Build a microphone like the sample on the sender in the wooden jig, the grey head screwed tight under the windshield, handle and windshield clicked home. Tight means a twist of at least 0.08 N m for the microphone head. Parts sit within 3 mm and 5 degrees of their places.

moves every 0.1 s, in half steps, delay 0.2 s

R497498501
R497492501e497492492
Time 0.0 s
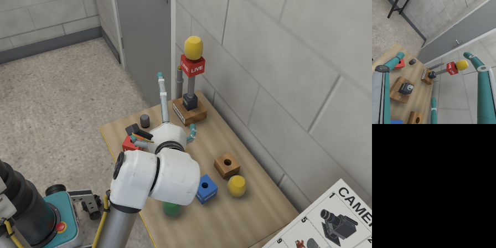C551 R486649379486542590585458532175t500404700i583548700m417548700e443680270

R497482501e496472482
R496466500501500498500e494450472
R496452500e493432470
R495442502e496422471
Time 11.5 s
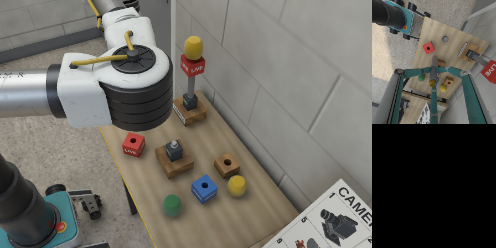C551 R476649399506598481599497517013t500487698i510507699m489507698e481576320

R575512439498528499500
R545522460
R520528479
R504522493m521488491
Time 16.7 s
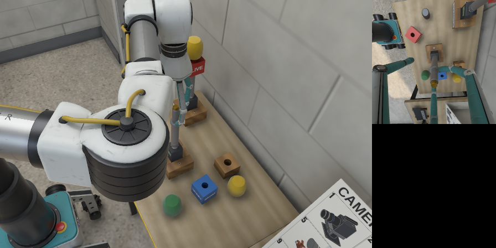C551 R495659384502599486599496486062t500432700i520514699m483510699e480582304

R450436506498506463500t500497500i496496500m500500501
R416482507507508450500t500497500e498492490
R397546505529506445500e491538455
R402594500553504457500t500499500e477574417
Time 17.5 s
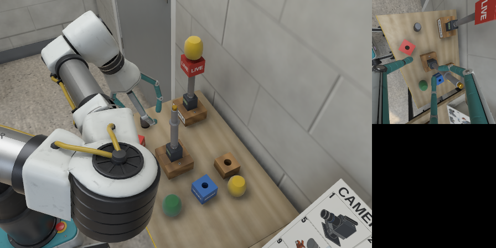C551 R476667387536591521591471470061t500429700i517510700m483510700e473592284

R466608496541492534500
R472592502523494521500
R479570507
R484550505
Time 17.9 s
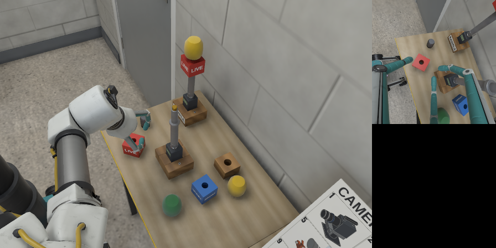C551 R468687388517586548595499469061t500429700i517510700m483510700e461602266

R489526504
hold
hold
hold
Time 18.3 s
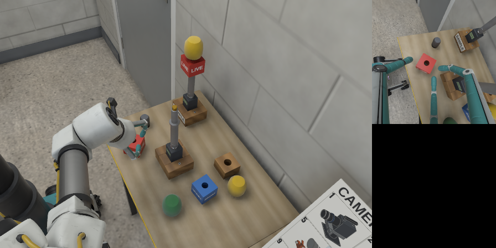C551 R465693388515586549595500470061t500429700i517510700m483510700e459606266

R502512505e503498504
R504530513
R506548519
R505560521
R503560521502500501500
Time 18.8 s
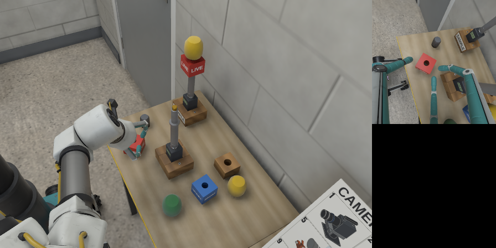C551 R466697390515586549595500470061t500429700i517510700m483510700e460607269

R499556520
R496542518
R494530513
R494516508
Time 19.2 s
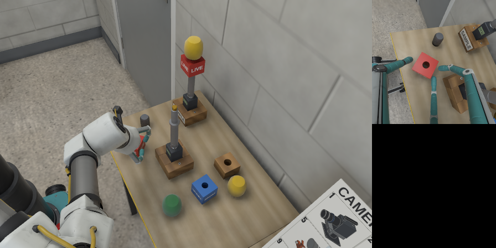C551 R467707393515585550595501470061t500429700i517510700m483510700e460614273

hold
hold
hold
Rt500510501
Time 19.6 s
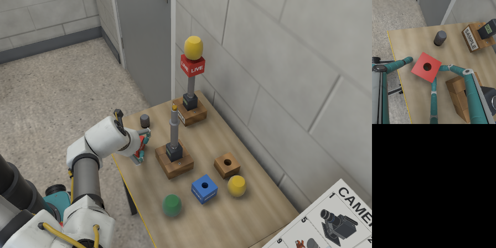C551 R466710394515585550595501470061t500429700i517510700m483510700e460616274

Rt500513501
Rt500513501
Rt500513500
Rt500511500
Rt500513500
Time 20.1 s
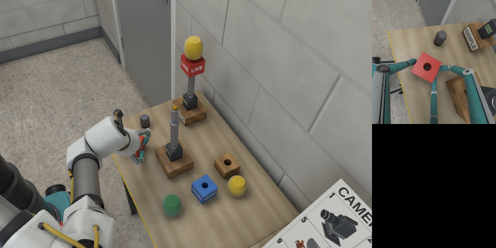C551 R466710394515585550595501470052t500442701i517510700m483510700e460616274

Rt500513500i500498500
Rt500512499i500495499m499496499
Ri499492499m499492499
Ri498489498m500490499
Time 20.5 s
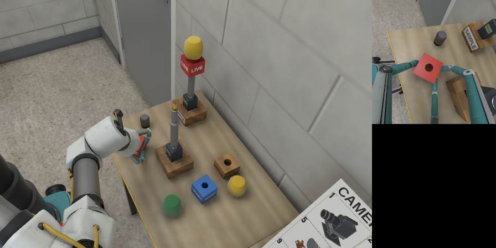C551 R466710394515585550595501470051t500449701i518513700m483513700e460616274

Ri497488497m501490498
hold
hold
R497482501e506484496
